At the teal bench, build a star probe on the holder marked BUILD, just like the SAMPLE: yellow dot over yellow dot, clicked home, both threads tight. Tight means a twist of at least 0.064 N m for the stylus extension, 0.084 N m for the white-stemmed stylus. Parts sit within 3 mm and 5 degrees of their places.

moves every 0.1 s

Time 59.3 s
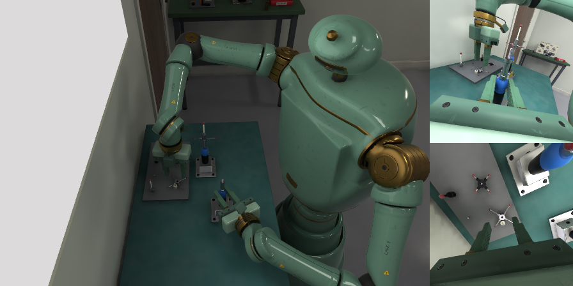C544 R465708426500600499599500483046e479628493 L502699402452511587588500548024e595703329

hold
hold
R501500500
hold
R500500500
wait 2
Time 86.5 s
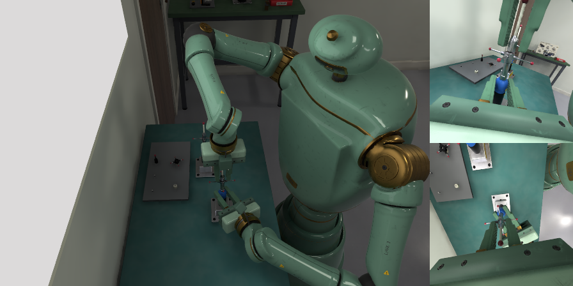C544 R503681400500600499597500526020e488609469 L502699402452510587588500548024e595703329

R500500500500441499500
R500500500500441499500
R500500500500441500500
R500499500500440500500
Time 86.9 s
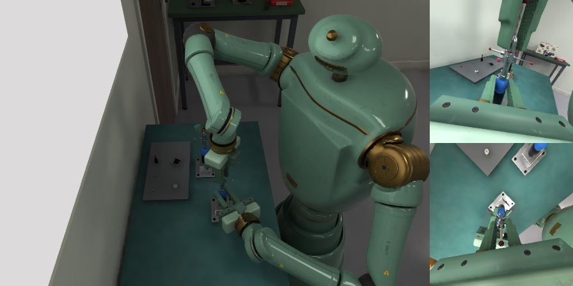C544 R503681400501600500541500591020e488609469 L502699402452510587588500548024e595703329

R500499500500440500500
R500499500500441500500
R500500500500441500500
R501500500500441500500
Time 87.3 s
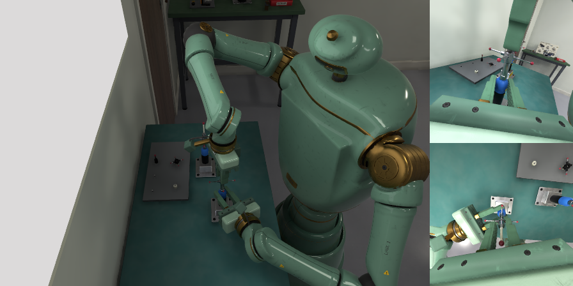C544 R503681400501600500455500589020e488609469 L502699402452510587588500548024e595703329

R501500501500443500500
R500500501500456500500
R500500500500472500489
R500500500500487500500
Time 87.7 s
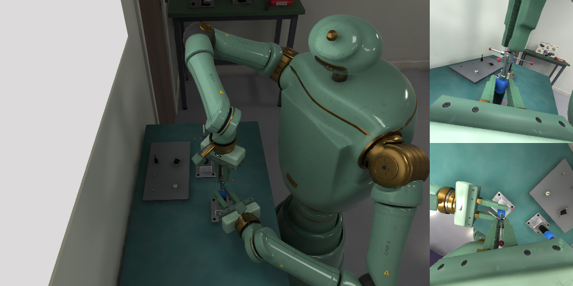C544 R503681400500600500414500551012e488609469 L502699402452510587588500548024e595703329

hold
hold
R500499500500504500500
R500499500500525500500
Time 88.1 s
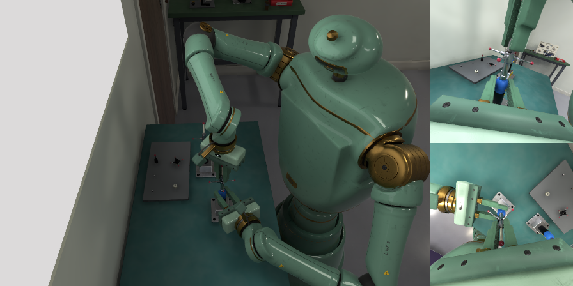C544 R503681400500600500417500556012e488609469 L502699402452510587588500548024e595703329

R500499500500547500500e502497499
R500499500500557500500
R500499500500559500500
R500499500500560500500
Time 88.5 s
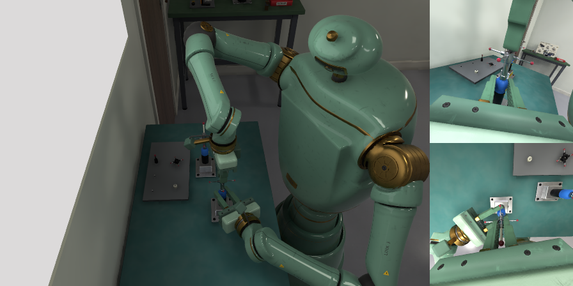C544 R503681400501600500486500599012e488609469 L502699402452511587588500548024e595703329

R500499500500560500500
R500499500500559500500
R500499500500559500500
R500499500500559500500
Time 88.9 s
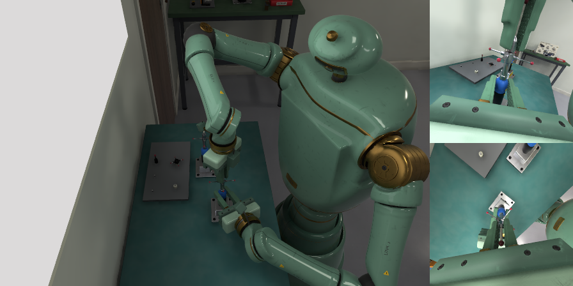C544 R503681400501600500560500580012e488609468 L502699402452511587588500548024e595703329

R500499500500560500500
R500499500500560500500
R500499500500559501500
R500499500500559501500
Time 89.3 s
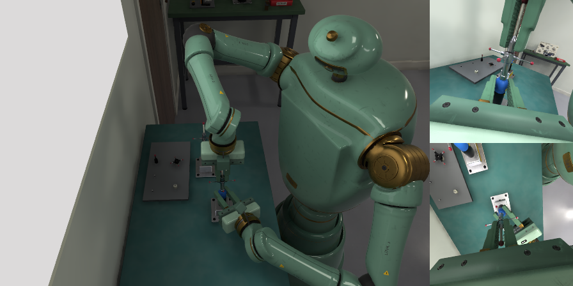C544 R503681400500600500600500493012e487610468 L502699402452511587588500548024e595703329

R500499500500559500500
R500499500499559500500e501498500
R500499500500560501500
R500499500500560500500
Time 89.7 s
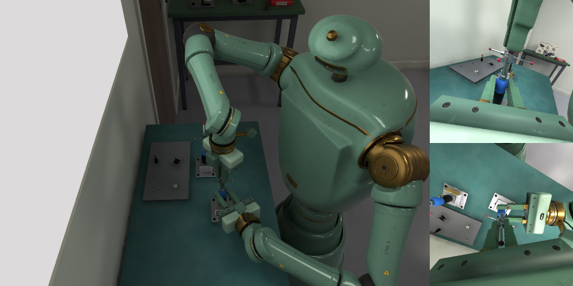C544 R504681400499600500557500418012e487610469 L502699402452510587588500548024e595703329

R500499500500559500500
R500499500500559500500
R500500500500559500500
R500500500500559500500
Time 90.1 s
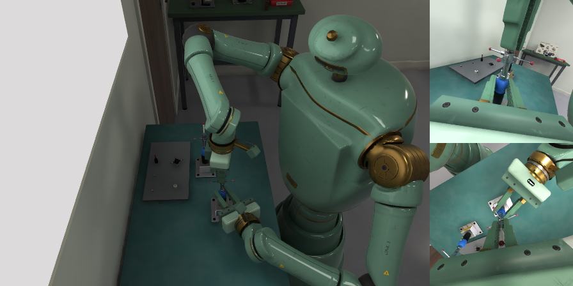C544 R504681400499600500473500404012e487610469 L502699402452511587588500548024e595703329

R500500500500560500500
R500500500500560500500
R500500500500557500500
R500500500500543500500
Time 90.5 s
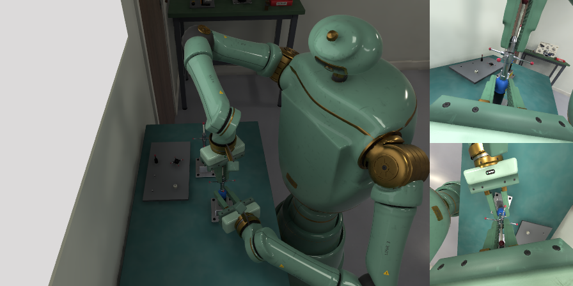C544 R504681400500600501410500457012e487611469 L502699402452511587588500548024e595703329

R500500500500527500500
R500500500500513500500
hold
R500500500500501500500
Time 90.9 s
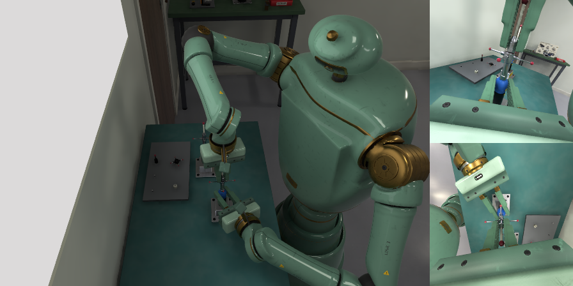C544 R504681400500600501404500474012e486612469 L502699402452511587588500548024e595703329

hold
hold
R500500500500499500508
hold
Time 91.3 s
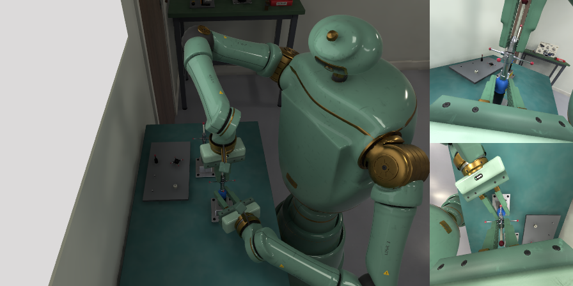C544 R504681400500600501404500473020e486612469 L502699402452511587588500548024e595703329

hold
hold
R500500500500496500500
R501500500500476500500
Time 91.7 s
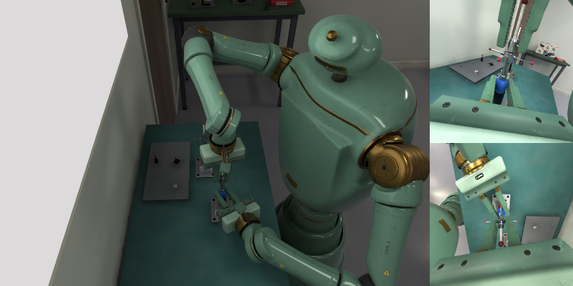C544 R504681400500600501406500467020e486612469 L502699402452510587588500548024e595703329

R501499500500454500500
R500499500500443500500
R500500500500441500500
R501500500500440500500
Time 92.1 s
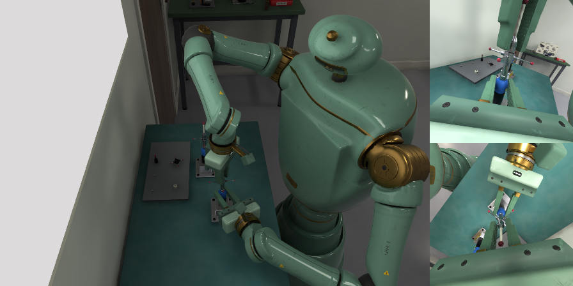C544 R504681400499600501462500408020e487611469 L502699402452510587588500548024e595703329

R501500500500440500500
R501500501500441500500
R500500501500441500500
R500499501500441500500
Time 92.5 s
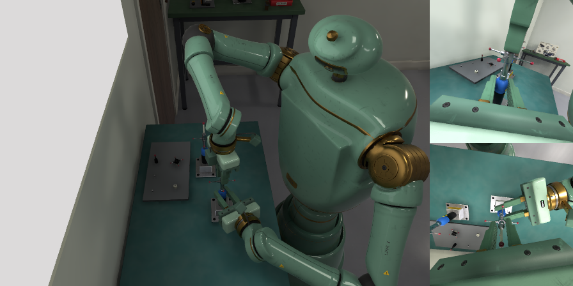C544 R504682400499600500548500412020e487611469 L502699402452510587588500548024e595703329

R501499500500441500500
R501499500500440500500
R500499500500440500500
R500500500500441500500
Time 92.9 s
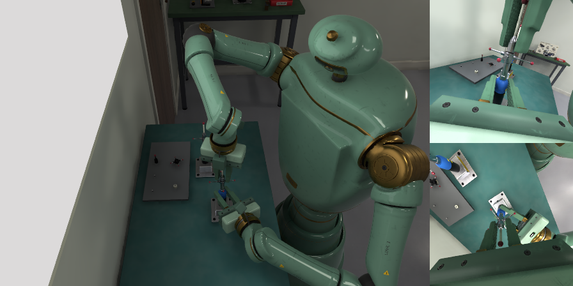C544 R503681400500600499598500482020e487610469 L502699402452510587588500548024e595703329

R500500500500441500500
R500500500500441500500
R500500500500441500500
R500499500500440500500
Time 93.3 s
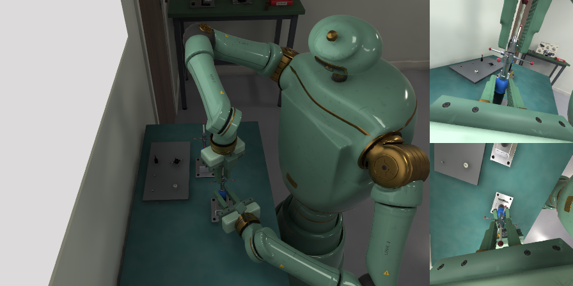C544 R503681400500600499576500565020e487610469 L502699402452510587588500548024e595703329

R500499500500440500500
R500499500500441500500
R500500500500441500500
R500500500500441500500
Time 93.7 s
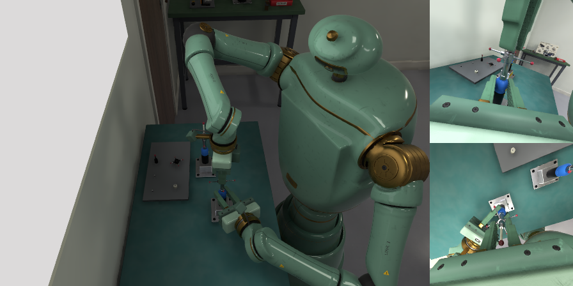C544 R503681400501600500498500600020e488609469 L502699402452510587588500548024e595703329

R500500501501441500500
R500499501501441500500
R500499500500443500500
R500499500500456500500
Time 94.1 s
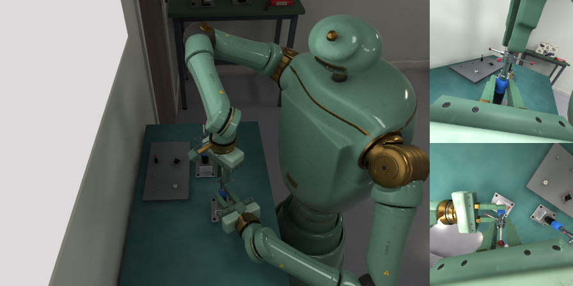C544 R503681400500600500424500565020e488609469 L502699402452510587588500548024e595703329

R500500500500472500490
R500500500500487500500
hold
R501500500500500500497
R501500500500500500497
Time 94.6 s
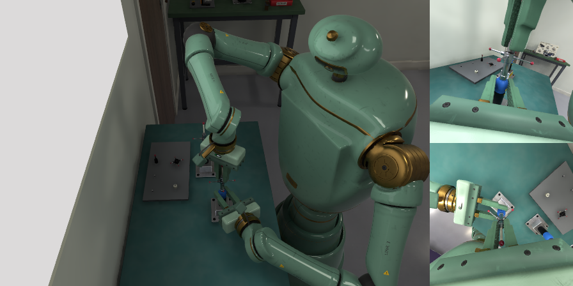C544 R503681400500600501413500550012e488609469 L502699402452510587588500548024e595703329

R500500500500500500497
R500500500500504500500
R500500501500525500500e502496500
R500500501500547500500
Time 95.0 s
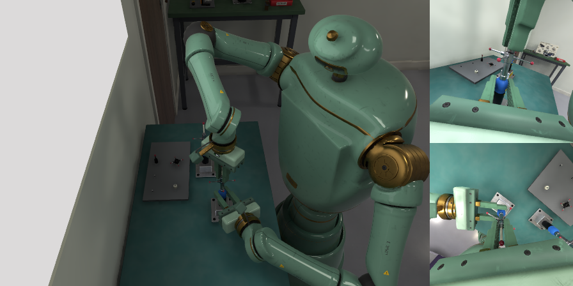C544 R503681400500600500429500570012e488609469 L502699402452511587588500548024e595703329

R501500500500557500500
R501500500500559500500
R501500500500560500500
R501500501500560500500
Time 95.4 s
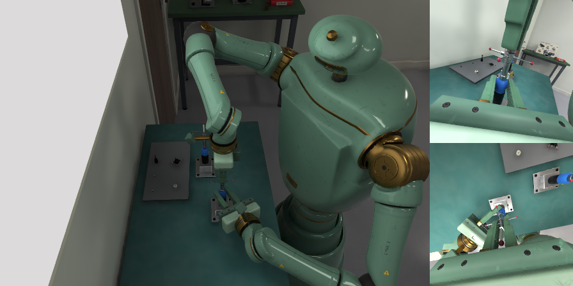C544 R503681400500600500509500600012e488608469 L502699402452510587588500548024e595703329

R501501500500559500500
R500501500500559500500
R500501500500559500500
R500501500499560500500
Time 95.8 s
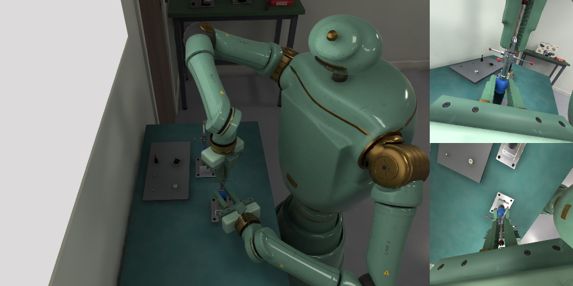C544 R503681400500600500583500556012e488609468 L502699402452510587588500548024e595703329

R500501500499560500500
R500501499500559500500
R500501499500559500500
R500501499500559500500
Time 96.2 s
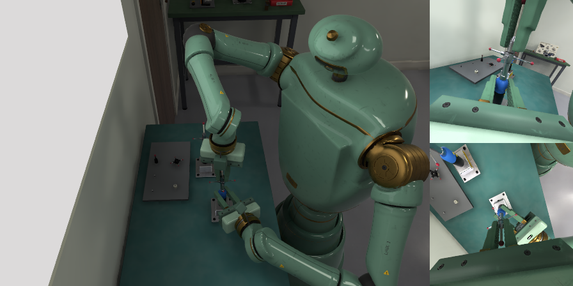C544 R503681400500600500596500471012e487610468 L502699402452510587588500548024e595703329

R500501500500559500500
R500501500500560500500e500499501
R499501500500560500500
R499501500500559500500
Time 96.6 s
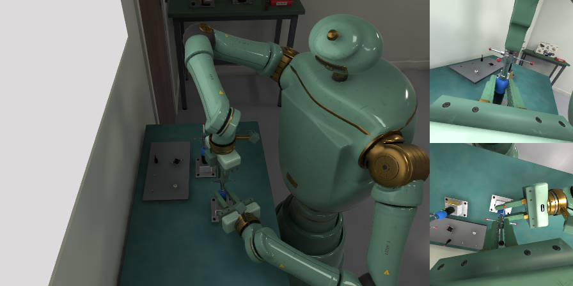C544 R504681400500600500538500407012e487610469 L502699402452510587588500548024e595703329

R499501500500559500500
R499501500500559501500
R499501500500560501500
R500501500500560500500
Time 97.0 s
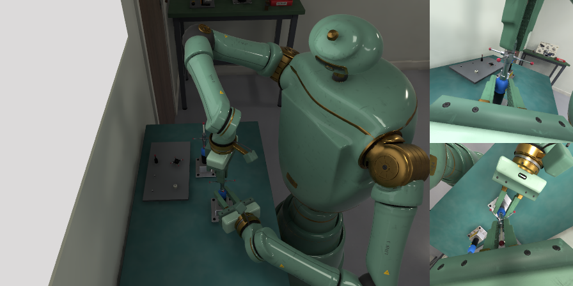C544 R504681400499600500452500412012e487611469 L502699402452511587588500548024e595703329

R500501500500559500500
R499501500500557500500
R499500500500544500500
R499500500500528500500
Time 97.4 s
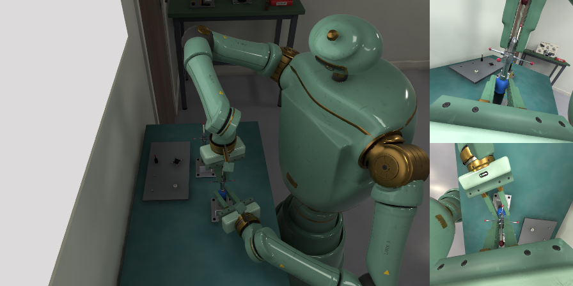C544 R504681400500600501406500467012e486612469 L502699402452511587588500548024e595703329

R499500500500513500500
hold
hold
R500500500500500500508
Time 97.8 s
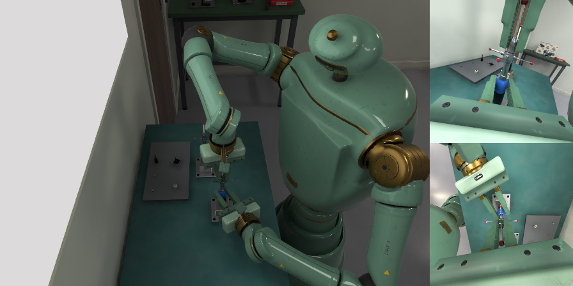C544 R504681400500600501404500474017e486612469 L502699402452511587588500548024e595703329

hold
R500500500500496500500
R500500500500475500500
R500500500500453500500
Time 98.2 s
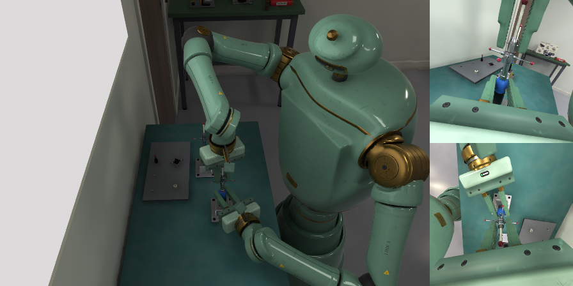C544 R504682400500600501413500451020e486612469 L502699402452511587588500548024e595703329

R500499500499442500500
R500499501499441500500
R500500501500441500500
R501500500500440500500
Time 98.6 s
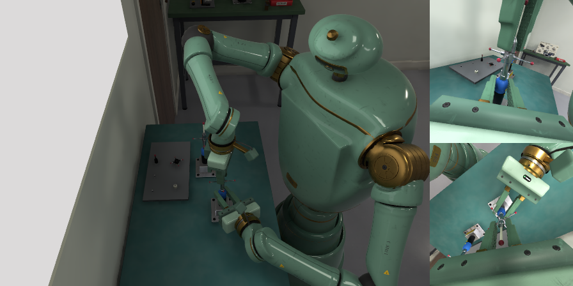C544 R504682400500600500483500401020e486611469 L502699402452511587588500548024e595703329

R501500500500440500500
R501500500500441500500
R501500500500441500500
R501499500499441500500
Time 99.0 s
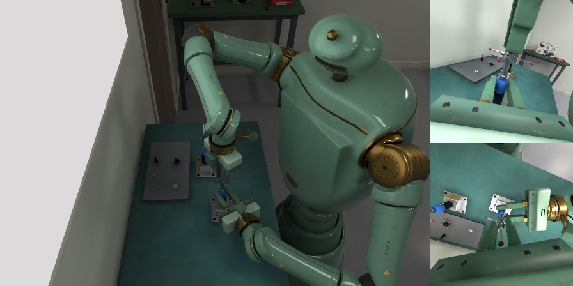C544 R504682400500600500557500418020e487611469 L502699402452511587588500548024e595703329

R501499500499441500500
R500499500500440500500
R500500500500440500500
R500500500500441500500
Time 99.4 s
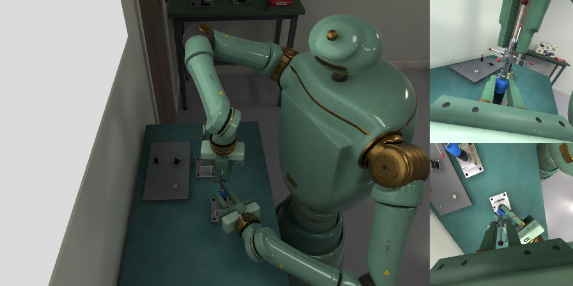C544 R503681400500600499600500504020e487610469 L502699402452511587588500548024e595703329

R500499501500441500500
R500499500500441500500
R499500500500441500500
R499500500500441500500
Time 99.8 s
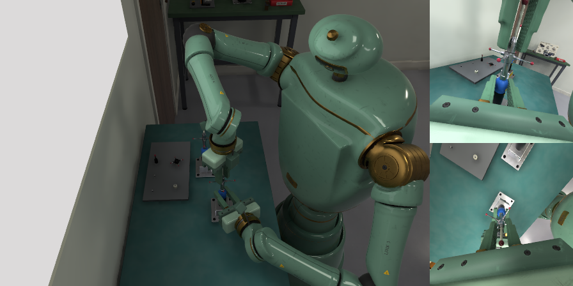C544 R503681400501600500560500580020e487610468 L502699402452511587588500548024e595703329

R500499500500441500500
R500499500500440500500
R500499500500440500500
R500500500500441500500
